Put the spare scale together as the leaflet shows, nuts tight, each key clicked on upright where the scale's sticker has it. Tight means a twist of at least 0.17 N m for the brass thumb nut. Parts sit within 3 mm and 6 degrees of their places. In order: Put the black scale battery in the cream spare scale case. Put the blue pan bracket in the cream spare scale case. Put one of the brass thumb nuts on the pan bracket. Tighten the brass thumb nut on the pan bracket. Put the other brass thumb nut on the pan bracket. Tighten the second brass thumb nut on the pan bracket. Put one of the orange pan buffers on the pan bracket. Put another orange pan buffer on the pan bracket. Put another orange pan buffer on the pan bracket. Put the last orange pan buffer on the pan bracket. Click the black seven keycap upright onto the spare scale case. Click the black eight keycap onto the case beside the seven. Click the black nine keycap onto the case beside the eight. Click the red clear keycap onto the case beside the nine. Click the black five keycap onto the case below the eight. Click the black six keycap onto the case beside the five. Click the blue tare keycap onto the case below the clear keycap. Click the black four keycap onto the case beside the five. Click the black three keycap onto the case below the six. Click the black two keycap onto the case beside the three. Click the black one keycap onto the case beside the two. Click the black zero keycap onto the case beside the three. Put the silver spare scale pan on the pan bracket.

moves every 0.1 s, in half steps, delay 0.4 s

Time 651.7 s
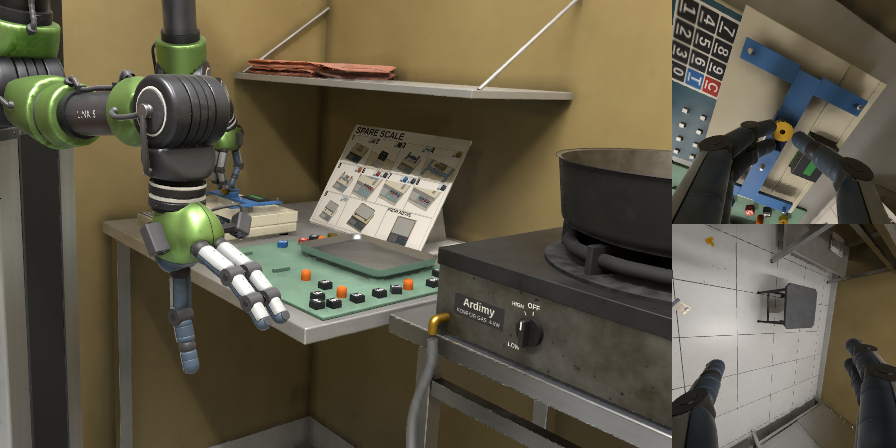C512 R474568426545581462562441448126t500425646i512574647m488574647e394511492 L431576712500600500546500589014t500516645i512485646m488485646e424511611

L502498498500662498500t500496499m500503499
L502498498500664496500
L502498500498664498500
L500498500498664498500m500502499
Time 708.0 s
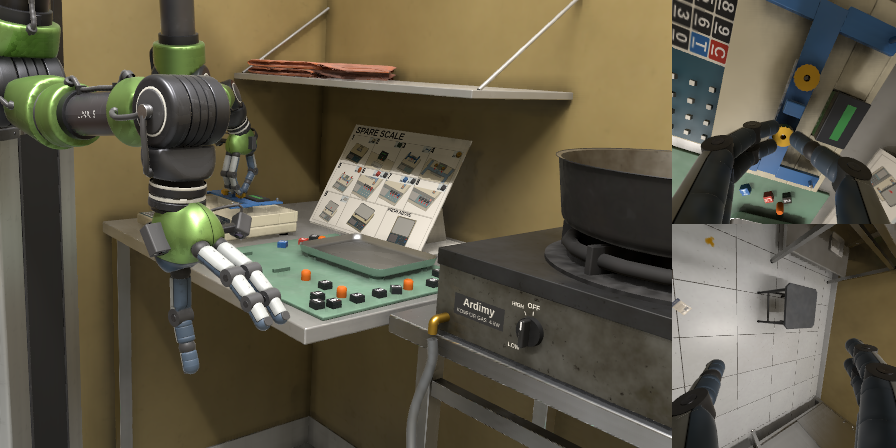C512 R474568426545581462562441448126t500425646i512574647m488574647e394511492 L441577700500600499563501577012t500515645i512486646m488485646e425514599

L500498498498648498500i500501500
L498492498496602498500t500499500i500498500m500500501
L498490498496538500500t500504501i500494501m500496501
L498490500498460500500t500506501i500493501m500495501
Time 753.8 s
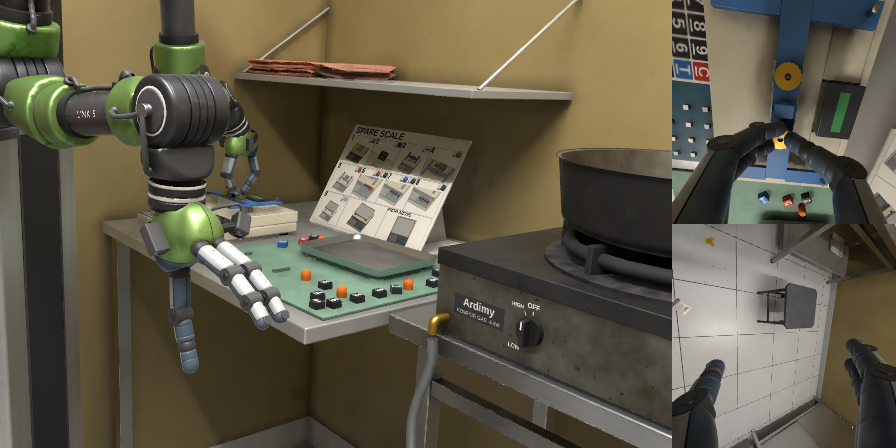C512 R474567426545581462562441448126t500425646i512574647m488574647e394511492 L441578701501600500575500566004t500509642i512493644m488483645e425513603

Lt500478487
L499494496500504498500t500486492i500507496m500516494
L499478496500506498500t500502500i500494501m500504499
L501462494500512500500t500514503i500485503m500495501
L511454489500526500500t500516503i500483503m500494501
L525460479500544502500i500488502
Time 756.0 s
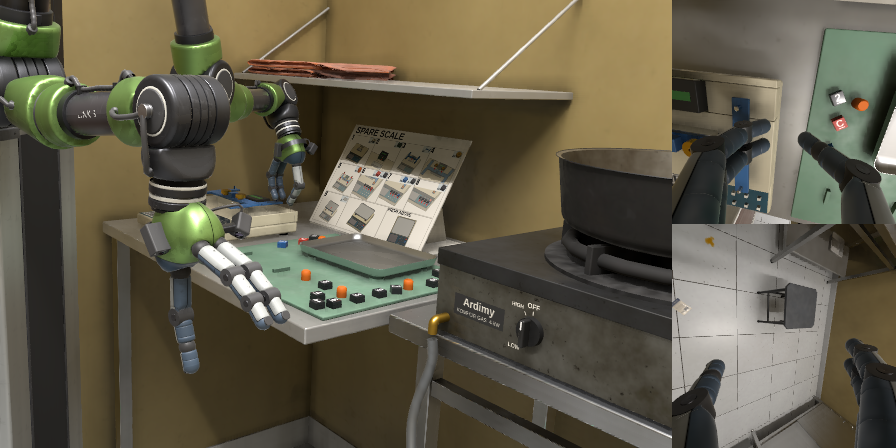C512 R474568426545581462562441448126t500425646i512574647m488574647e394511492 L473578681492599512553514417029t500524645i512477647m488478646e435511609

L558522455504602500500
L549518460500590500500
L536516468498570502500
L527514477498552504500
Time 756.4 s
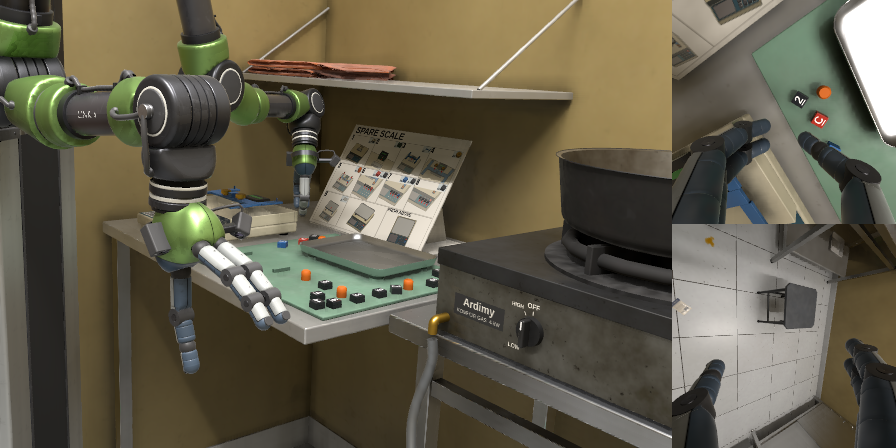C512 R474568426545581462562441448126t500425646i512574647m488574647e394511492 L483582675499598519504519402029t500524645i512477647m488478646e438511608

L518512486496534503500
L511512491496522503500
L504510497496512503500
L498508498496506503500
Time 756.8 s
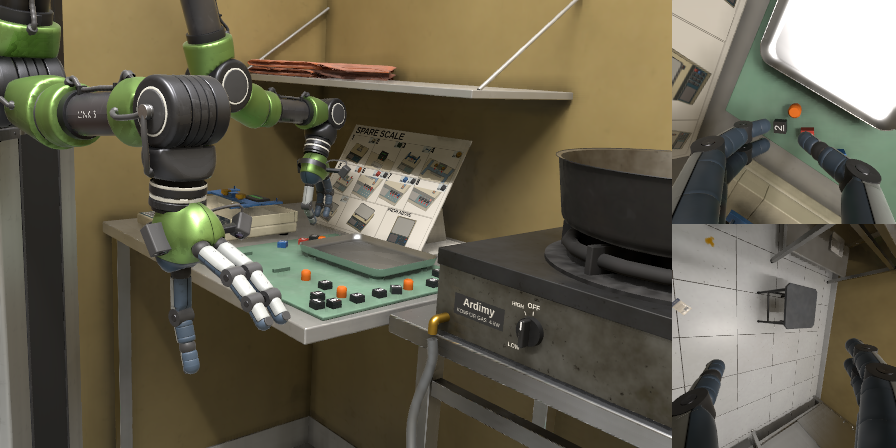C512 R474568426545581462562441448126t500425646i512574647m488574647e394511492 L492586668509598518453520414029t500524645i512477647m488478646e442510608

L498506498
hold
hold
L498500498498500500500
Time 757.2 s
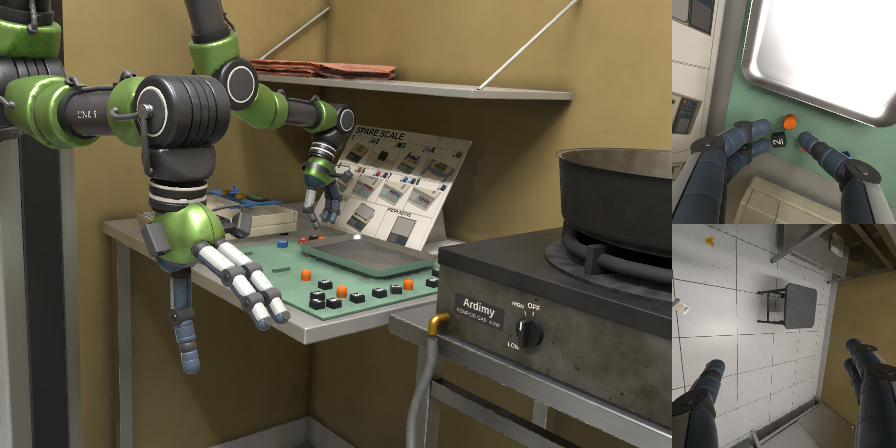C512 R474568426545581462562441448126t500425646i512574647m488574647e394511492 L494588667509599514442517420029t500524645i512477647m488478646e444509609

hold
hold
hold
L496518498496498503500
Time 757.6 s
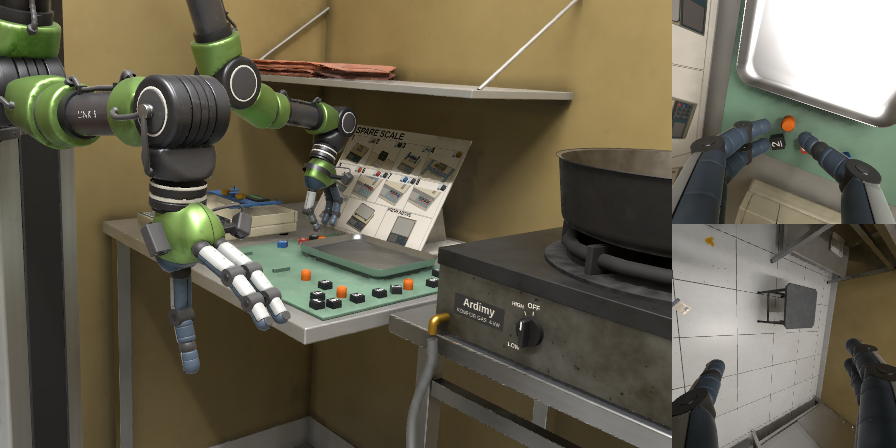C512 R474568426545581462562441448126t500425646i512574647m488574647e394511492 L494589667508599513441515420029t500524645i512477647m488478646e445509610

L495536495489498507500
L495544495489498509500
L497538496
L497528496
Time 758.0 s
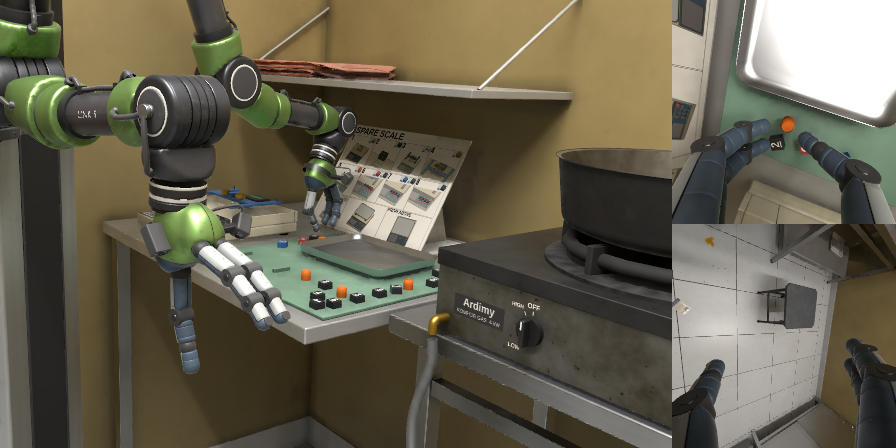C512 R474568426545581462562441448126t500425646i512574647m488574647e394511492 L494589666508599512441515420029t500524645i512477647m488478646e445509610

L499518496
L498512498
L496508498t500496500i500505500m500503501
L498504500t500489500i500511500m500510501
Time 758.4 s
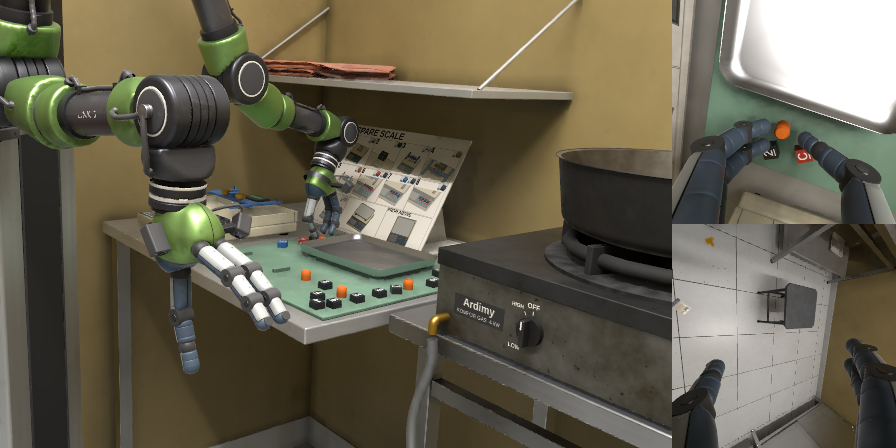C512 R474568426545581462562441448126t500425646i512574647m488574647e394511492 L494594666505600507442509419029t500524645i512477647m488478646e449507615

Lt500497499i500503499m500502500
Lt500498500i500503500m500503500
Lt500499500i500501500m500502500
Lt500494499i500505499m500506499
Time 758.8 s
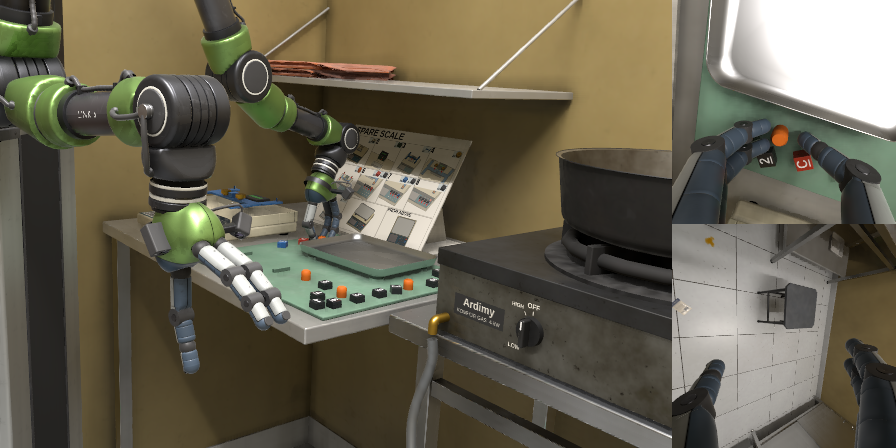C512 R474568426545581462562441448126t500425646i512574647m488574647e394511492 L493597666504600507442508419026t500522645i512479647m488479647e450506616

Lt500498500i500503500m500504500
Lt500499499i500502499m500502499
Lt500495498i500504498m500504498
Lt500491496i500507497m500507497
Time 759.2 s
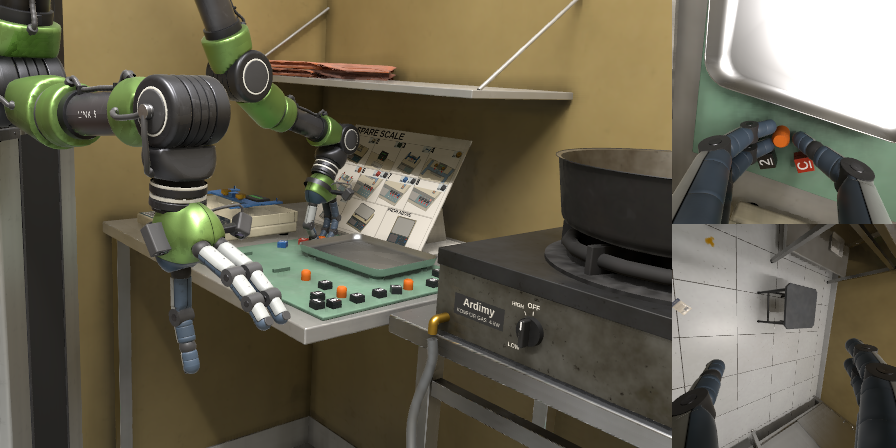C512 R474568426545581462562441448126t500425646i512574647m488574647e394511492 L494598666504600507442508419016t500517645i512484647m488484647e450506616

L496494500t500491497
L494472499502496496500
L490450503507492495500i500506498m500507498
L476440515509474491500
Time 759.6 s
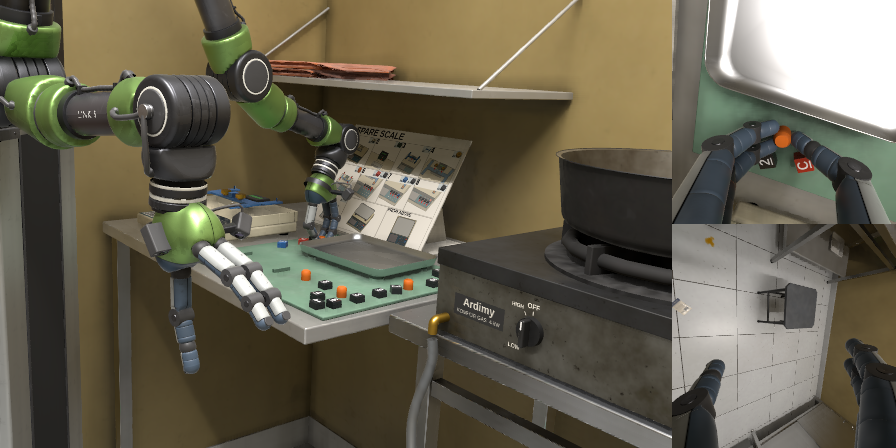C512 R474568426545581462562441448126t500425646i512574647m488574647e394511492 L494598666504600507442508419011t500515644i512487646m488487646e450506616

L460442529509452491500
L441446551509428491500i500507498
L427448567507410493500
L414448578503398494500
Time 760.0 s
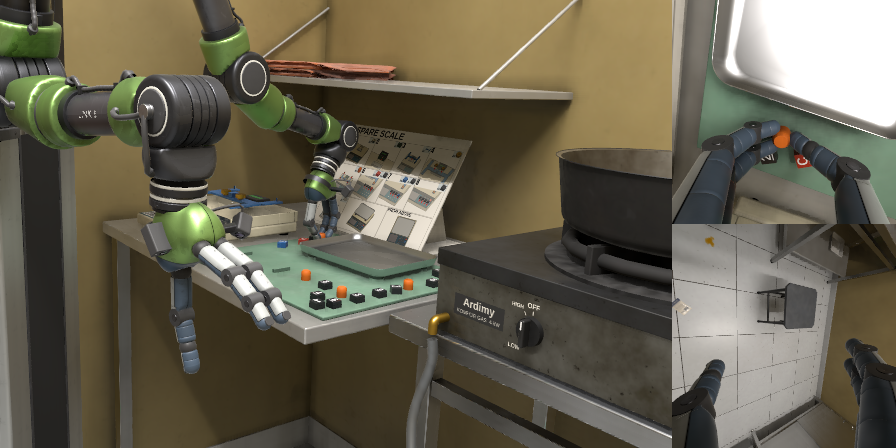C512 R474568426545581462562441448126t500425646i512574647m488574647e394511492 L493594666506599509444510418009t500513644i512487646m488487646e446508612

L407446583500390496500
L403444587498388498500
L402444589496388498500
L404446593494388497500
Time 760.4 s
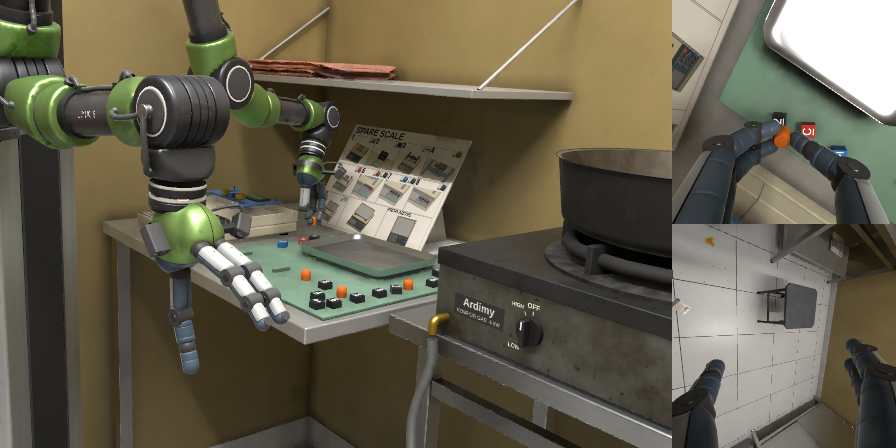C512 R474568426545581462562441448126t500425646i512574647m488574647e394511492 L485585674505599516478517404009t500514644i512488646m488487646e439510611

L405450597494386499500
L410458604494386499500
L412466608494386499500
L415474612494388497500
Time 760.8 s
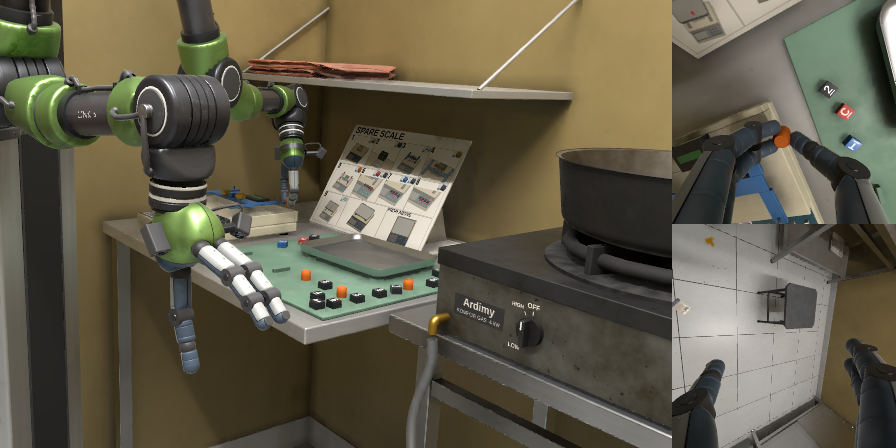C512 R474568426545581462562441448126t500425646i512574647m488574647e394511492 L472578686498599516529516406009t500514644i512488646m488487646e435509614

L415478614497388496500
L415484618499388496500
L415488616499388496500
L420494609500396496500
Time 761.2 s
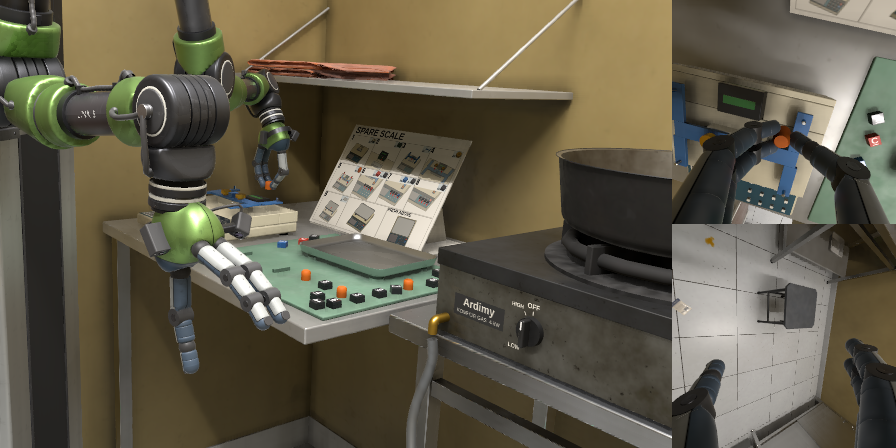C512 R474568426545581462562441448126t500425646i512574647m488574647e394511492 L456571704490599508582512444009t500514644i512488646m488487646e431505626

L430502594500406496500
L445514572500428498500
L458522549502448500500
L472526529502468500500
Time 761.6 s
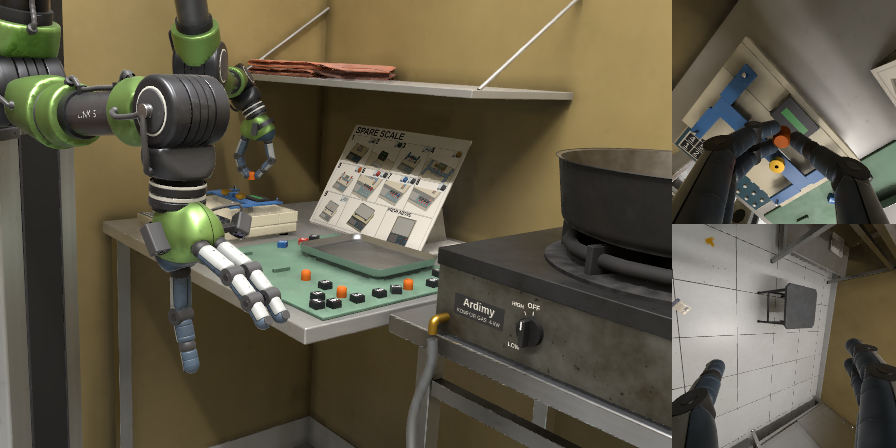C512 R474567426545581462562441448126t500425646i512574647m488574647e394511492 L445569720490599500599510493009t500514644i512488646m488487646e427501635

L484524514
L493518507502492500500
L498514502
L498510500
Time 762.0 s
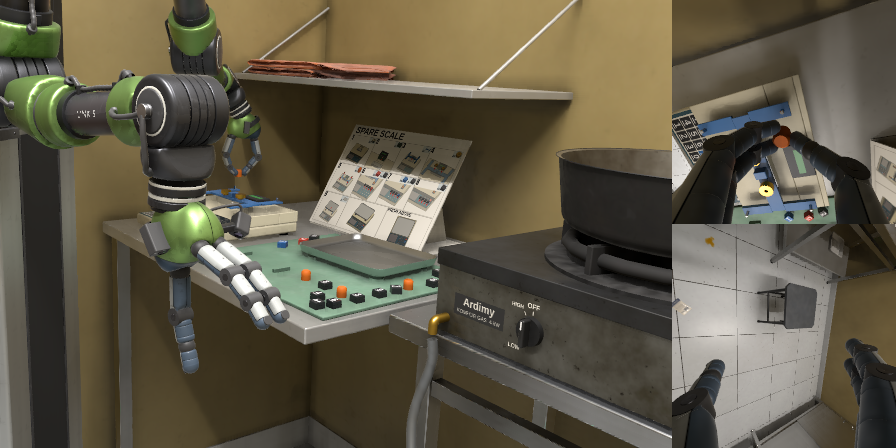C512 R474567426545581462562441448126t500425646i512574647m488574647e394511492 L434571733493600495592509538009t500514644i512488646m488487646e423493645

hold
hold
hold
L498498498
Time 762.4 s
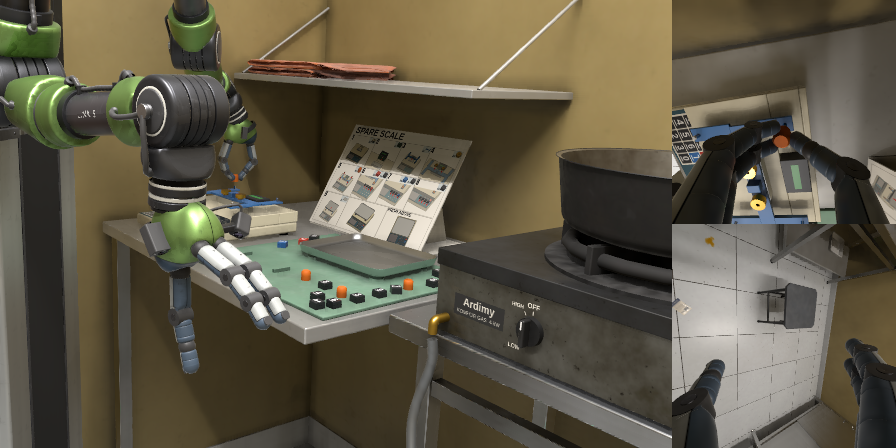C512 R474568426545581462562441448126t500425646i512574647m488574647e394511492 L433574735493600495590509543009t500514644i512488646m488487646e423492647

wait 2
L498502498
L498506498
L496510498
L496514498
L499516496
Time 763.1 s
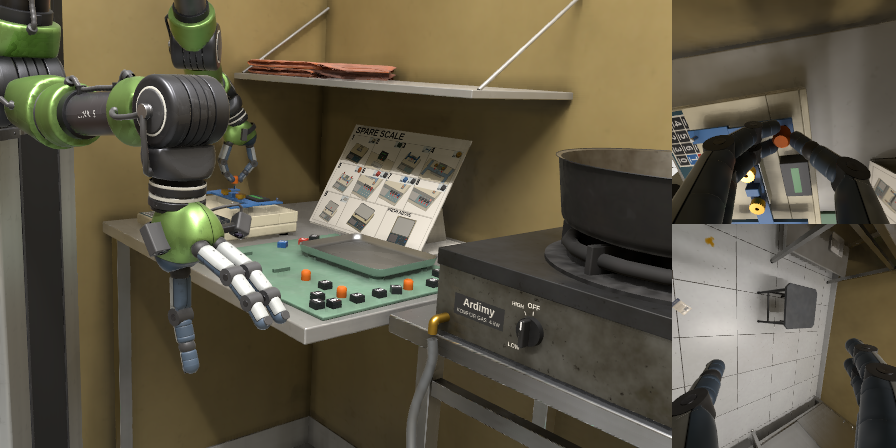C512 R474568426545581462562441448126t500425646i512574647m488574647e394511492 L433575735493600496590509543009t500514644i512488646m488487646e423492647

L499514496
L500514496
L500514496
hold
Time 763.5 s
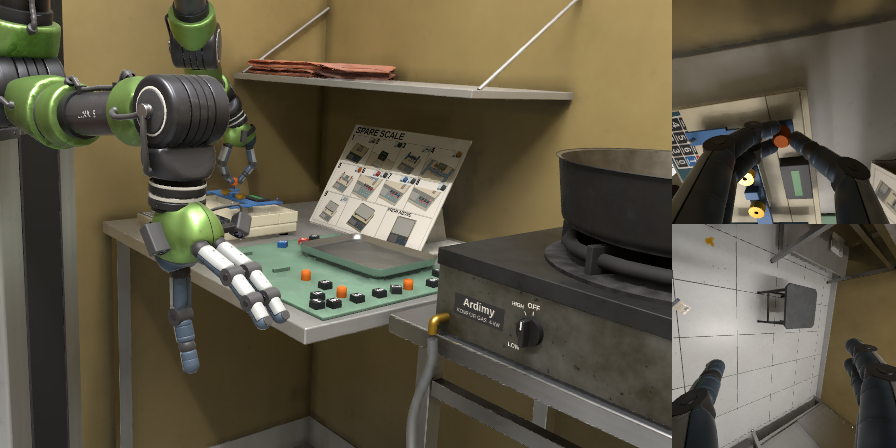C512 R474568426545581462562441448126t500425646i512574647m488574647e394511492 L432577735493600496590509543009t500514644i512488646m488487646e423491648

L498496498500500500500
hold
hold
hold
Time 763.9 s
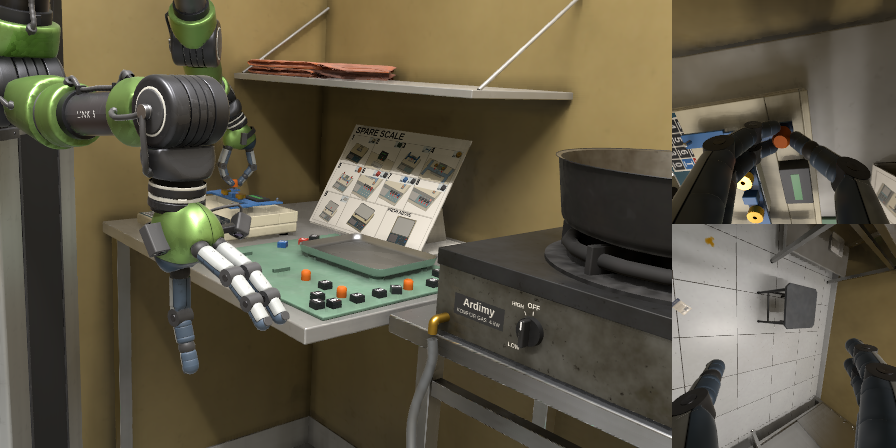C512 R474568426545581462562441448126t500425646i512574647m488574647e394511492 L433578735493600496590508543009t500513644i512488646m488487646e423490649

hold
hold
L499498496t500495498i500504498m500504498
Lt500499500i500501500m500501500
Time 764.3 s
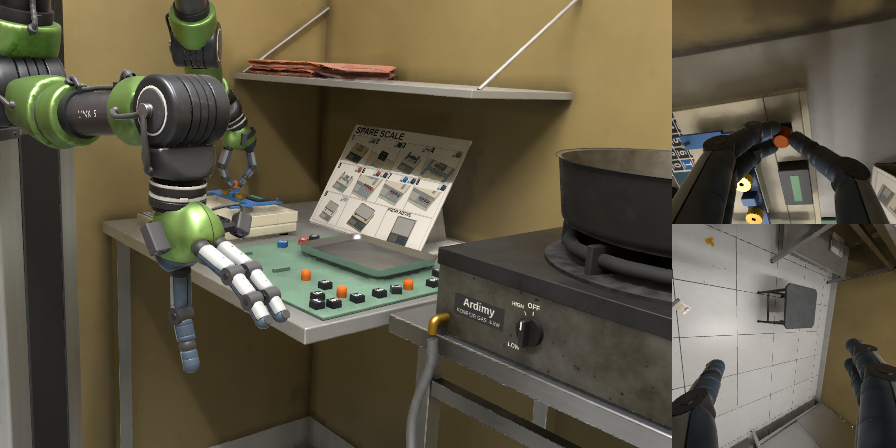C512 R474567426545581462562441448126t500425646i512574647m488574647e394511492 L433578735493600496590508543009t500514644i512488646m488488646e423491648

Lt500501500i500499500m500499500
Lt500502500i500497500m500497500
Lt500503500i500496500m500496500
Lt500505500i500494500m500493500
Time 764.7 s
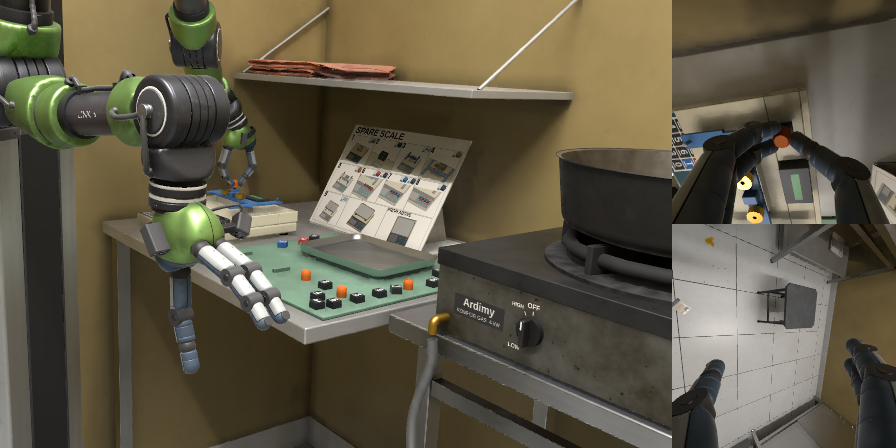C512 R474568426545581462562441448126t500425646i512574647m488574647e394511492 L433578735493600496590508543010t500514644i512488646m488488646e423491648

Lt500506500i500495500
Lt500504500i500496500
hold
Lt500500501i500498501
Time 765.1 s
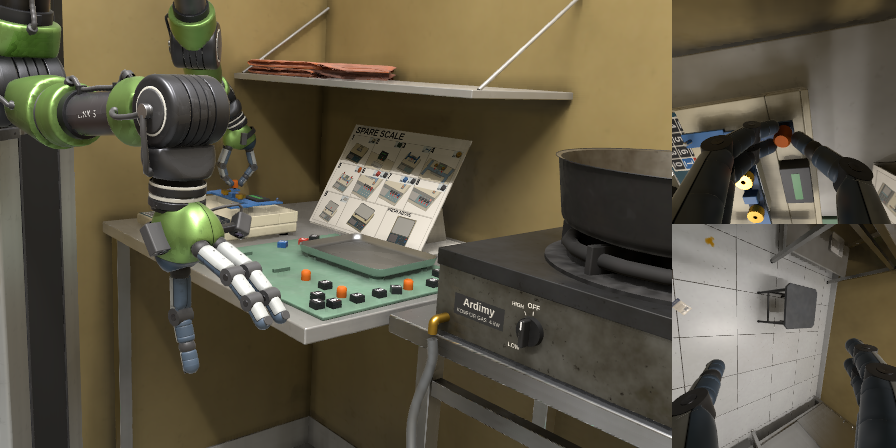C512 R474568426545581462562441448126t500425646i512574647m488574647e394511492 L432578735493600496590508543014t500517645i512485646m488485646e423491648

L500492498t500502501i500497501m500498501
L502470496m500498500
L509450489500504500500
L522442467500512500500
L542450439500522500500
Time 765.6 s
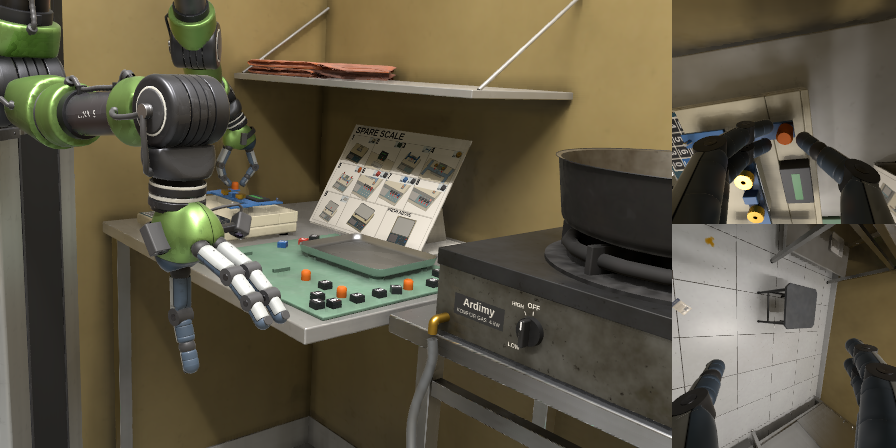C512 R474567426545581462562441448126t500425646i512574647m488574647e394511492 L432578735493600496590508543026t500522645i512479646m488480646e423491648

L564466405500534500500
L584478379500544500500
L598486361498550500500
L605492350498554500500
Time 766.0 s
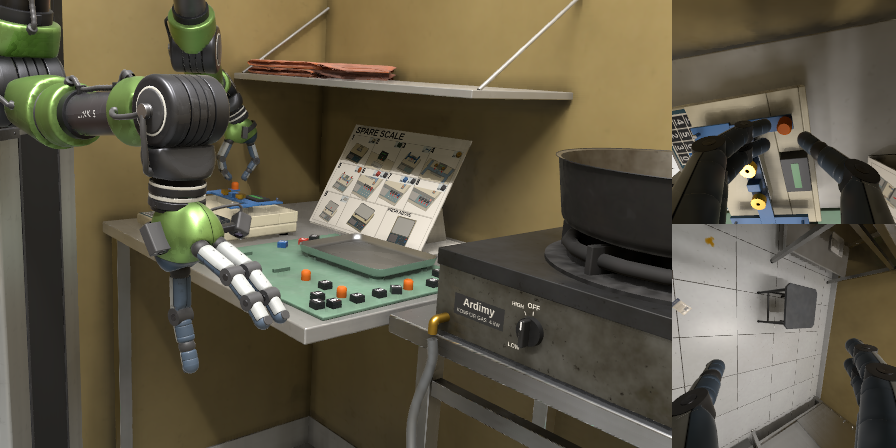C512 R474567426545581462562441448126t500425646i512574647m488574647e394511492 L434572734493600496591508542029t500524646i512478647m488478646e423494644

L606500342498554500500
L603506338498556500500
L599510337498556500500
L599510339498556500500
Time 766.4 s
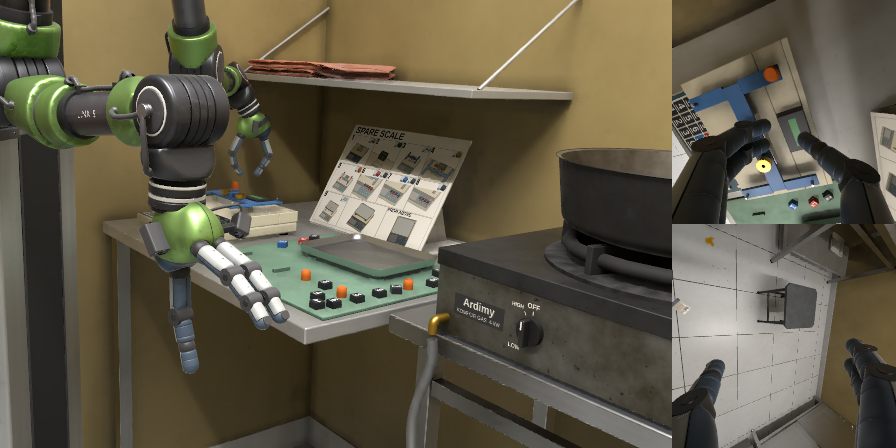C512 R474568426545581462562441448126t500425646i512574647m488574647e394511492 L447568716492600499598508520029t500524646i512478647m488478646e428506624

L601510339498556500500
L605510340498556500500
L607510340498556498500
L607510340498554498500
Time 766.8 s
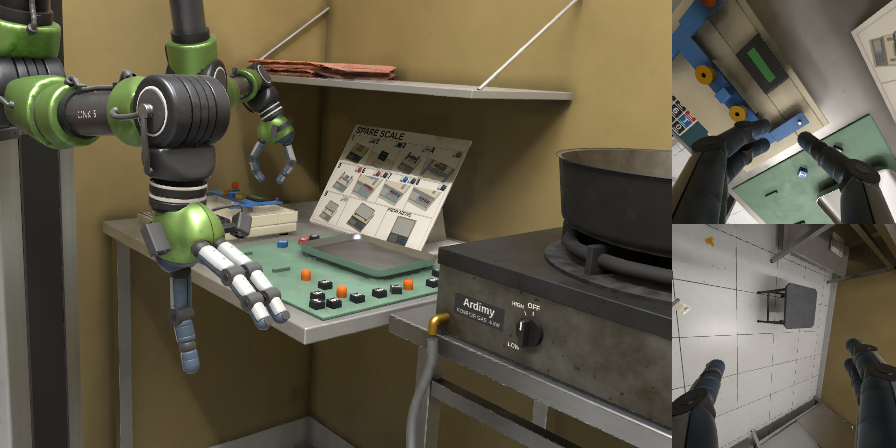C512 R474568426545581462562441448126t500425646i512574647m488574647e394511492 L462568695491600501599509494029t500524646i512478647m488478646e430511611

L605512340498554498500
L604514342498554498500
L604514342498556500500
L606516344498556500500
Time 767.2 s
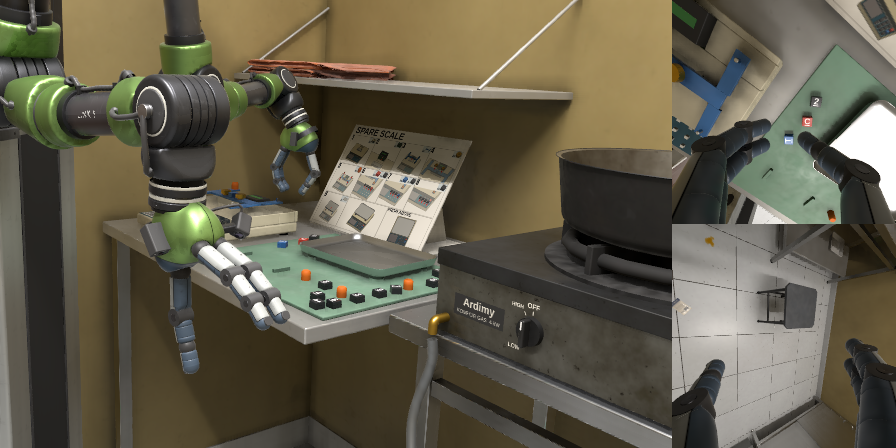C512 R474568426545581462562441448126t500425646i512574647m488574647e394511492 L480570668491600503592509462029t500524646i512478647m488478646e429514594

L610516348498556498500
L610518348498556498500
L608518348498554498500
L606518346498554498500
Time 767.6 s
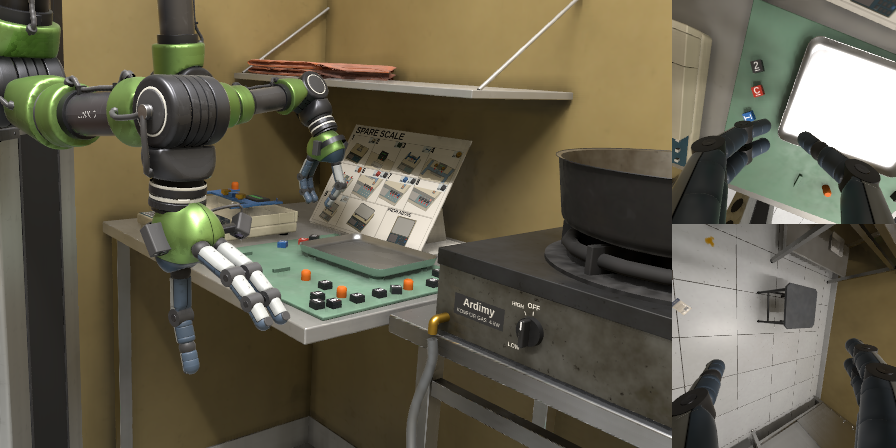C512 R474568426545581462562441448126t500425646i512574647m488574647e394511492 L494572647492600505580509440029t500524646i512478647m488478646e427515589

L602522343498554500500
L600528347498554500500
L593538356498550500500
L582542373496544498500
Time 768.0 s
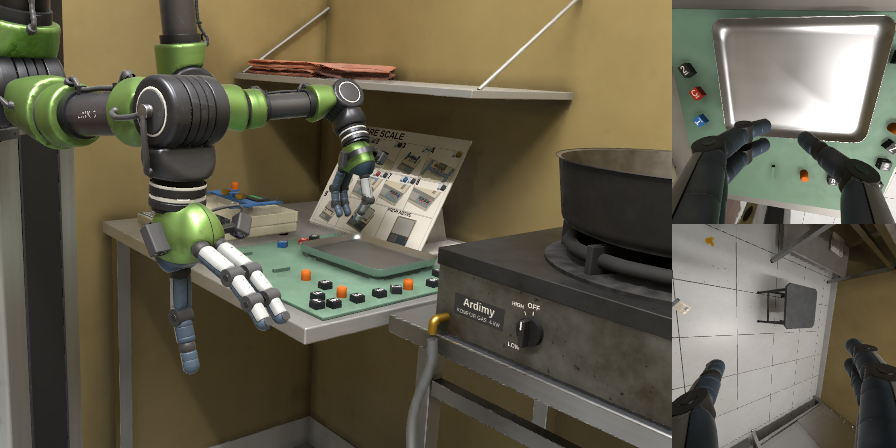C512 R474568426545581462562441448126t500425646i512574647m488574647e394511492 L511574624494600508559510420029t500524646i512478647m488478646e430514589

L567542402496534498500
L549536430498524498500
L532528456498514498500
L518522472498508498500
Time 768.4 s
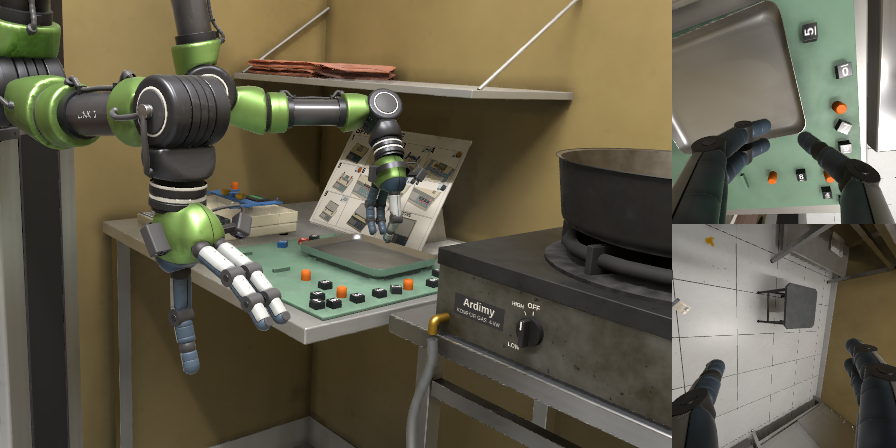C512 R474568426545581462562441448126t500425646i512574647m488574647e394511492 L529580598496599509531510405029t500524646i512478647m488478646e443513589

L510516485
L503512492
L500510496
L500508496
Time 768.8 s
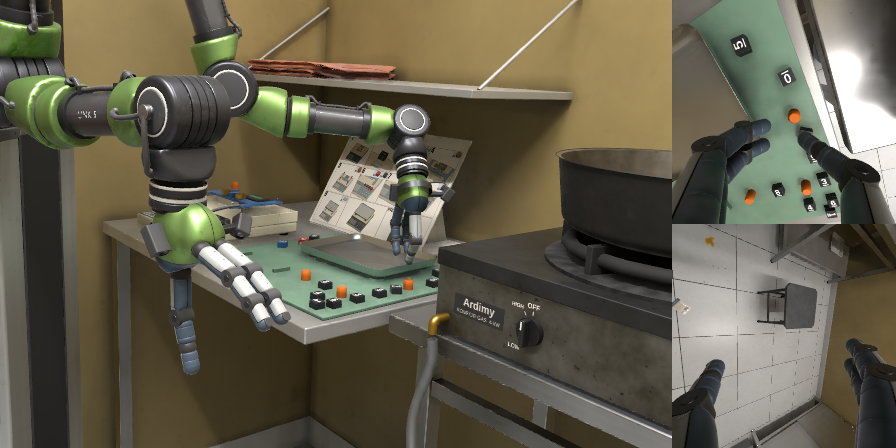C512 R474568426545581462562441448126t500425646i512574647m488574647e394511493 L536585588497600509519509402029t500524646i512478647m488478646e450511589

hold
hold
hold
hold
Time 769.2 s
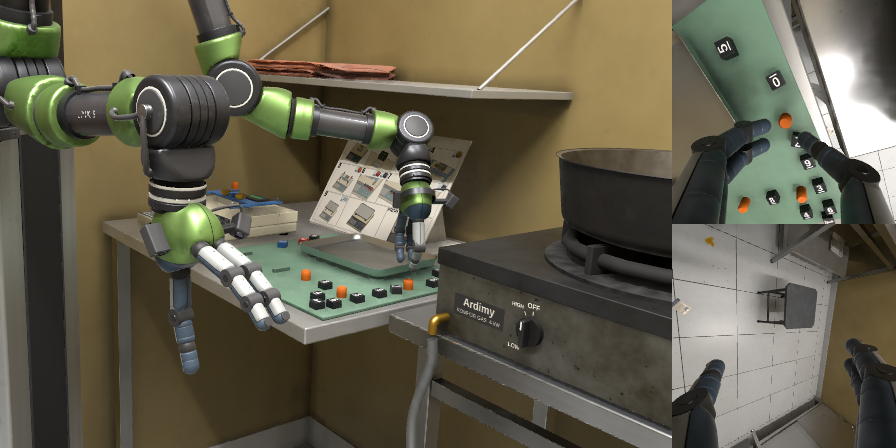C512 R474568426545581462562441448126t500425646i512574647m488574647e394511493 L538587586498600508517508402029t500524646i512478647m488478646e452511588

hold
hold
L496498501
hold
hold
L498500502
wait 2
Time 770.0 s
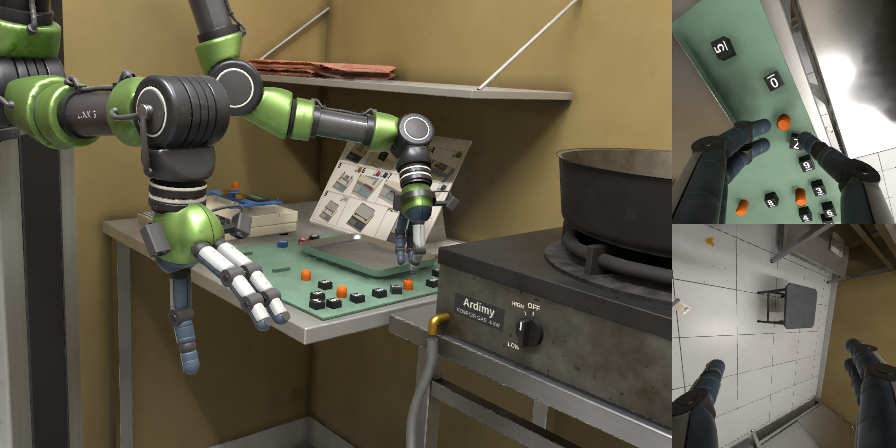C512 R474568426545581462562441448126t500425646i512574647m488574647e394511493 L538588585498600508517508402029t500524646i512478647m488478646e452510588

hold
L498518502
L498534502500502502500
L498544502
L500540500
L500532498
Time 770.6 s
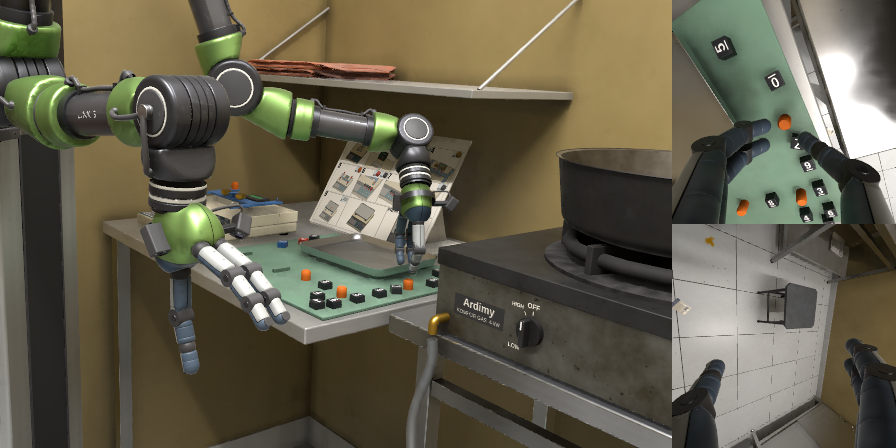C512 R474568426545581462562441448126t500425646i512574647m488574647e394511493 L538588586498600508517508402029t500524646i512478647m488478646e452511589

L500522498
L500514500
L500508500
L500506502
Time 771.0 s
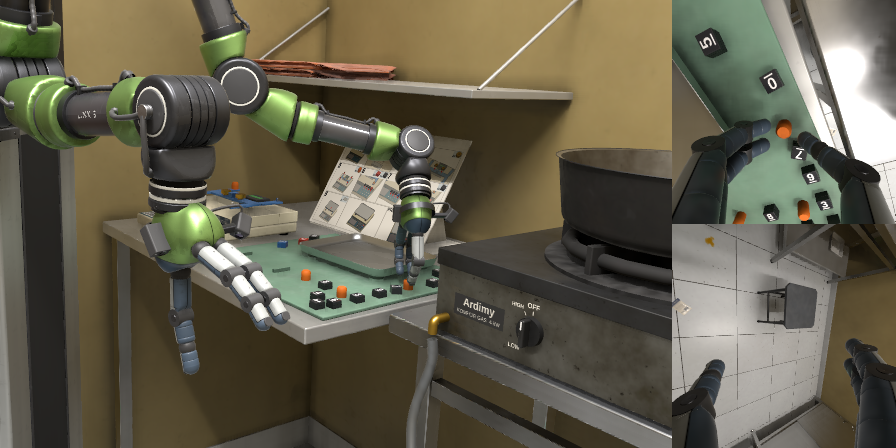C512 R474568426545581462562441448126t500425646i512574647m488574647e394511493 L538594586497600508516508402029t500524646i512478647m488478646e454510589

Lt500495500i500505500m500504500
Li500506500m500510500
Lt500494500
Lt500494500i500506500m500505500
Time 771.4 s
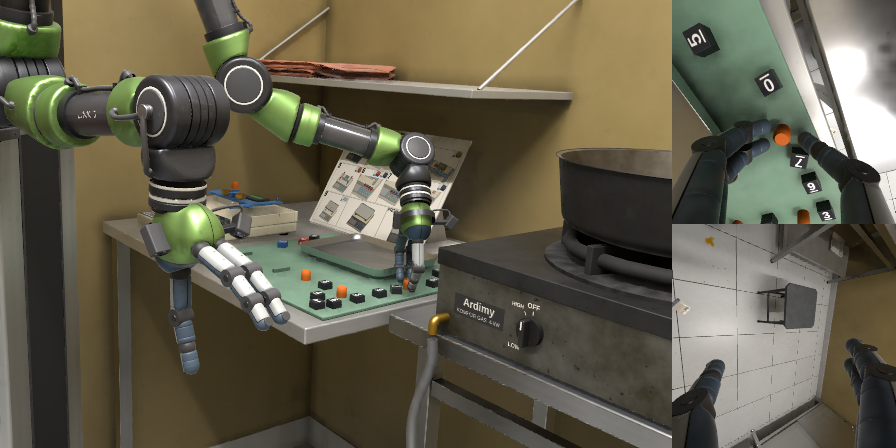C512 R474568426545581462562441448126t500425646i512574647m488574647e394511493 L538597586497600508516508402029t500524646i512478647m488478646e456509589

Lt500494500i500506500m500503500
Lt500496499i500504499m500503499
Lt500494497i500504498m500506498
Lt500495497
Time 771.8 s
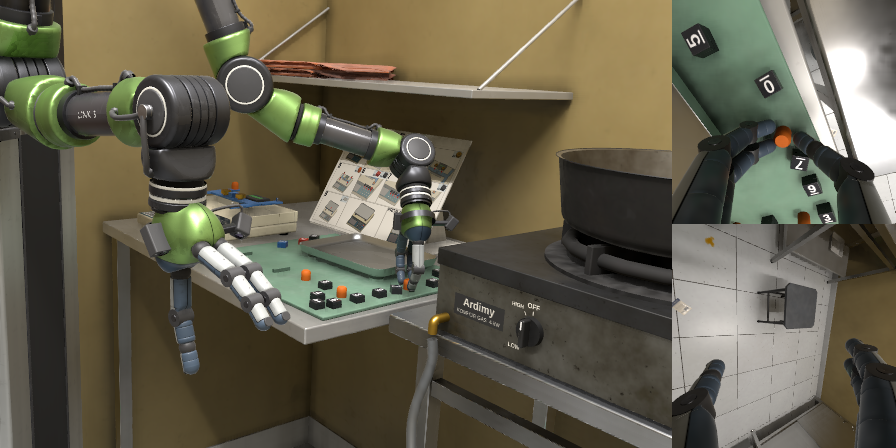C512 R474568426545581462562441448126t500425646i512574647m488574647e394511493 L538597586498600508516508402017t500518646i512483647m488486647e456509589

L496494500t500494497i500504498m500507498
L494474503500498500500t500495498
L489450509500496500500t500494498i500504499
L474436533500488498500m500507498
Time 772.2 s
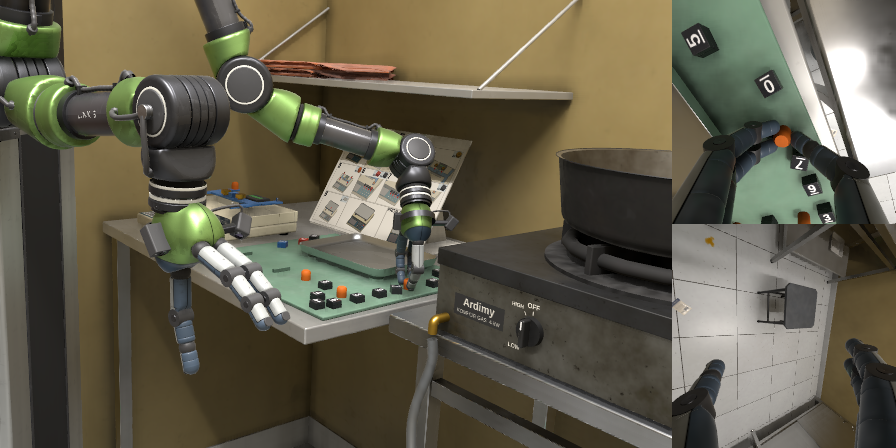C512 R474568426545581462562441448126t500425646i512574647m488574647e394511493 L538597586498600508516508402010t500514645i512487646m488487646e456509589

L454434561500478498500m500507497
L433440600500466500500t500493497i500505498m500508497
L419444631500456500500t500492497i500506498m500509497
L406452652502450502500t500491497
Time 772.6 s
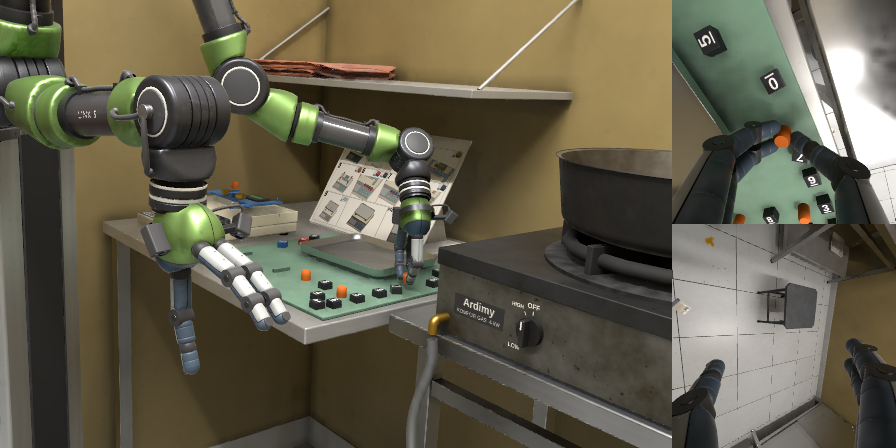C512 R474568426545581462562441448126t500425646i512574647m488574647e394511493 L537592587498600508518508402010t500514645i512487646m488487647e452510589

L398458659502446502500
L393464664502444502500m500509496
L393468666502444500500
L391470666502444500500
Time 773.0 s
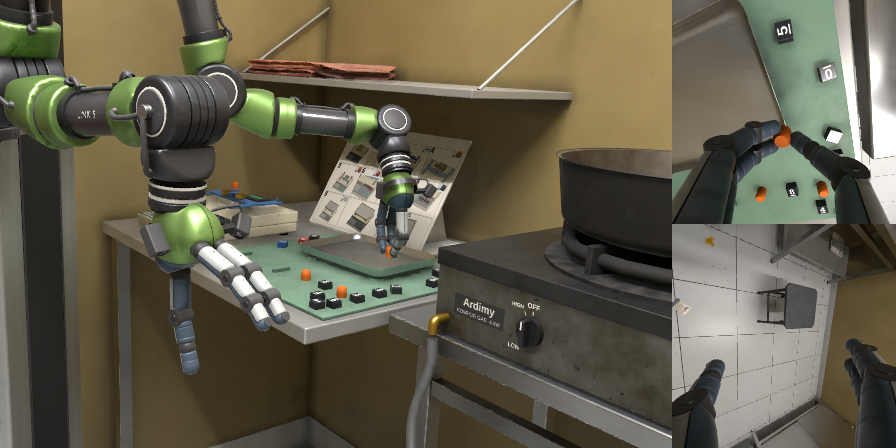C512 R474568426545581462562441448126t500425646i512574647m488574647e394511493 L526583604497600507538508408009t500514645i512488646m488488646e440513590

L391468664502444500500
L391472662502444502500
L393476664502444502500
L391476666502444502500
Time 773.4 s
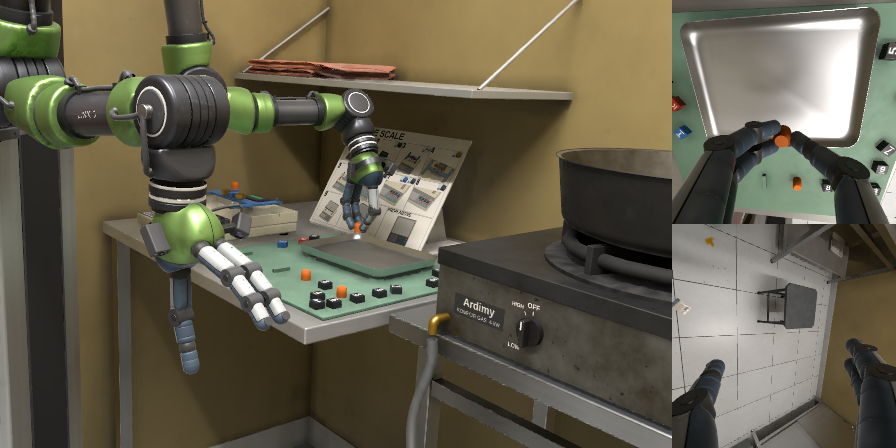C512 R474568426545581462562441448126t500425646i512574647m488574647e394511492 L510578630495600505563508423009t500514645i512488646m488488646e431514590

L388474669502444502500
L388474669502442502500
L390476668502444502500
L395482660502446502500
